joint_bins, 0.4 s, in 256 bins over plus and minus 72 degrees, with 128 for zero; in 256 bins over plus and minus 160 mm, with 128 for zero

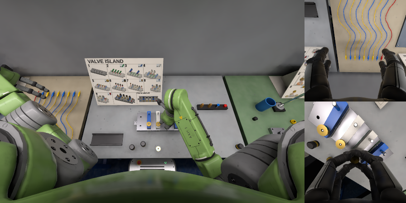R joints -26 -66 93 80 131 134 -157, 312 -84 103, 0 0 -100, 68 -73 0, 0, tips 19 -5 146, 18 2 146, -18 5 147, -18 -6 147. L joints 50 15 81 21 69 -159 -70, 402 576 252, 0 0 -100, 0 100 0, 126, tips 18 74 147, 18 -74 147, -18 -74 147, -18 74 147. Torso joints 772. Base. Head 0 62. Camera 96 2 750, 47 0 -88, 0 -100 0

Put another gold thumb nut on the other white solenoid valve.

128 128 126 130 127 129 127 0 128 128 128 128 128 128 128 128 128 128 128 128 128 129 129 127 129 127 129 255 128 128 128 128 128 128 128 128 128 128 128 128 126 128 128 128 128 128
